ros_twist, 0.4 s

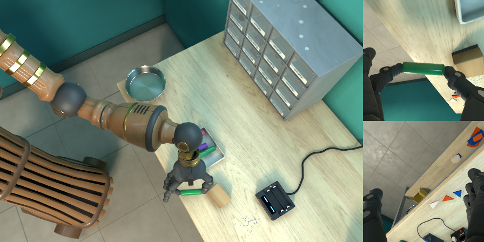R 700 -237 1114, 0 0 -100, 0 100 0, 126, tips 0 -75 145, 23 74 147, 0 74 147, -23 74 147. L 659 70 929, 14 -40 -90, 95 32 0, 59, tips 0 40 145, 23 -78 145, 0 -37 146, -23 -78 145. Camera 693 -70 1825, -13 37 -92, 96 26 -3

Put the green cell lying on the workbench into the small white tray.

right_twist: {linear: {x: -0.002, y: -0.002, z: 0.000}, angular: {x: 0.00, y: 0.00, z: 0.00}}
right_gripper: {position: 0.126}
right_thumb: {thumb_x: 0.000, thumb_y: 0.000, thumb_z: 0.000}
right_index: {index_x: 0.000, index_y: 0.000, index_z: 0.000}
right_middle: {middle_x: 0.000, middle_y: 0.000, middle_z: 0.000}
right_ring: {ring_x: 0.000, ring_y: 0.000, ring_z: 0.000}
left_twist: {linear: {x: 0.039, y: 0.132, z: 0.027}, angular: {x: 0.00, y: 0.00, z: 0.64}}
left_gripper: {position: 0.044}
left_thumb: {thumb_x: 0.000, thumb_y: 0.000, thumb_z: 0.000}
left_index: {index_x: 0.000, index_y: 0.000, index_z: 0.000}
left_middle: {middle_x: 0.000, middle_y: 0.000, middle_z: 0.000}
left_ring: {ring_x: 0.000, ring_y: 0.000, ring_z: 0.000}
